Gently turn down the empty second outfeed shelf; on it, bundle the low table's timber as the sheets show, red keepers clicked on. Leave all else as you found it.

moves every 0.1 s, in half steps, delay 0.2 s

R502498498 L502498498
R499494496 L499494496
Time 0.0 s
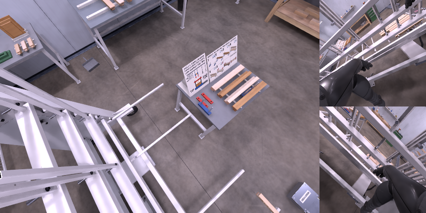C567 R533693000500600500568500573096t515488623i521606624m504606625r487607622l472604602e567672000 L458701000500600500431500427096t515512623i521394624m504394625r487393622l472396602e379700000

R499484496e494486499 L499484496e495486493
R497472494e491474495 L497472494502500500500e490470485
R497460492502500500500e491460491 L497460494e485452480
R497452492e489454489 L499452494e485442480
R499444496e485448490 L499442496e487432476
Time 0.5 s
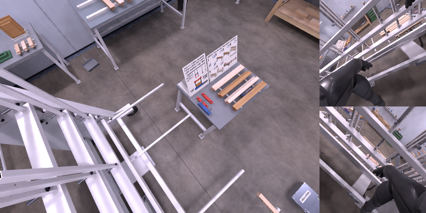C567 R533690000500600500568500573096t515488623i521606624m504606625r487607622l472604602e566670000 L458698000500600500431500427096t515512623i521394624m504394625r487393622l472396602e378696000

R502442498e483448492 L502442498e489432475
R502448500e485452494 L502448498e489440481
R502454500e489454493 L502454498e490444485
R502456500e489452493 L502454500e490444487
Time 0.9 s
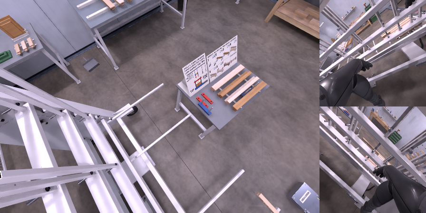C567 R532679000500600500568500573096t515488623i521606624m504606625r487607622l472604602e563660000 L458688000500600501431501427096t515512623i521394624m504394625r487393622l472396602e376683000

R502454498e489452493 L502452500e492444487
R504454497e491454495 L504454497e492446489
R504452499e489454495 L504450497e494444487
R504456499e491456495 L504456499e494448489
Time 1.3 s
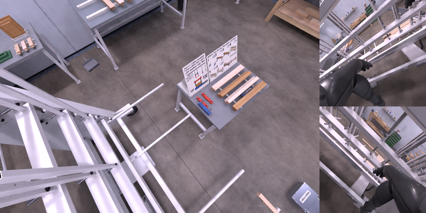C567 R532669000500600500568500573096t515488623i521606624m504606625r487607622l472604602e561649000 L458678000500600500431500427096t515512623i521394624m504394625r487393622l472396602e374668000

R502460500e492458497 L502458500e495452491
R502458500e494458497 L502458500e495454493
R502458500e494456499 L502456500e495452493
R504454499e494454497 L504454499e497448492
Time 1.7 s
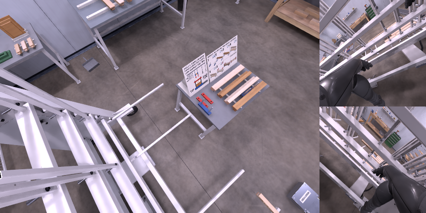C567 R532662000500600500568500573096t515488623i521606624m504606625r487607622l472604602e560643000 L458671000500600500431500427096t515512623i521394624m504394625r487393622l472396602e374660000

R504456499e494456499 L504454499e497448492
R504456499e494456499 L504456499e497450494
R504458499e496456501 L504456499e497452496
R504454499e494454499 L504454499e497450496
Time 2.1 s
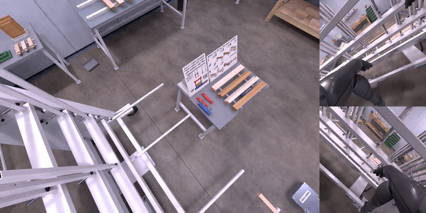C567 R533653000500600500568500573096t515488623i521606624m504606625r487607622l472604602e559634000 L458662000500600500431500427096t515512623i521394624m504394625r487393622l472396602e373649000

R504456499e496454501 L502454500e497452496
R502458498e498456500 L502456500e498454498
R502466498e500460502 L502464500e496460501
R504474497e500468502 L504474499e496470501
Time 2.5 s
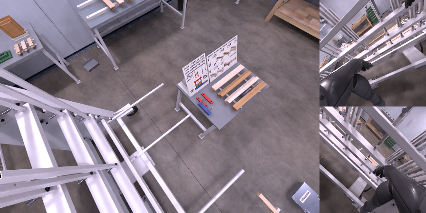C567 R533645000500600500569500573096t515488623i521606624m504606625r487607622l472604602e558625000 L458653000500600500431500427096t515512623i521394624m504394625r487393622l472396602e373639000

R504486499e500482502 L504486497e498484500
L502494498498500500500
hold
hold
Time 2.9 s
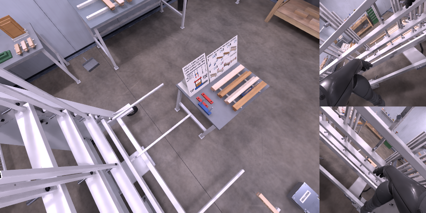C567 R533640000500600500568500573096t515488623i521606624m504606625r487607622l472604602e559619000 L458648000500600500431500427096t515512623i521394624m504394625r487393622l472396602e372633000

hold
hold
hold
L502500500
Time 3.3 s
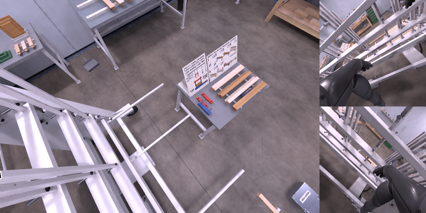C567 R533640000500600500568500573096t515488623i521606624m504606625r487607622l472604602e559619000 L458648000500600499431500427096t515512623i521394624m504394625r487393622l472396602e372633000

L503506506
L502512514500500498500
L501520522e497532521
L502528528499498496500e498544529
L502538534499498496500e498552533
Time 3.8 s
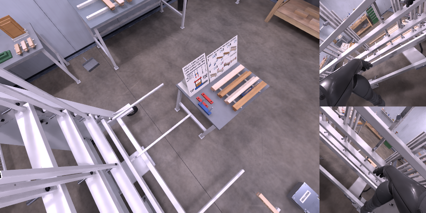C567 R533640000500600500568500573096t515488623i521606624m504606625r487607622l472604602e559619000 L458650000500600499431500427096t515512623i521394624m504394625r487393622l472396602e372634000

L505548540499498494500e498562534
L506558544499498494500e501572536
L510568545497498494500e505580538
L512576545497498494500
